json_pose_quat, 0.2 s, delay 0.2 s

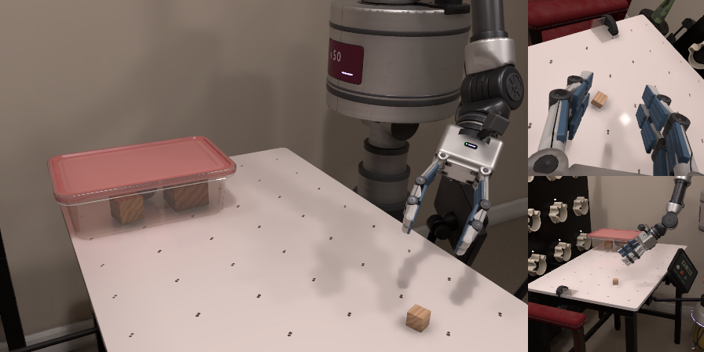R 396 596 896, 71 39 -59, 60 -77 21, 66. Camera 911 1078 1261, -41 -82 -40, -90 44 0
{"arm": {"position": [0.396, 0.596, 0.896], "rotation": [0.055, -0.827, -0.334, -0.449], "gripper": 0.066}}

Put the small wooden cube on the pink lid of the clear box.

{"arm": {"position": [0.416, 0.611, 0.854], "rotation": [0.109, -0.856, -0.214, -0.457]}}
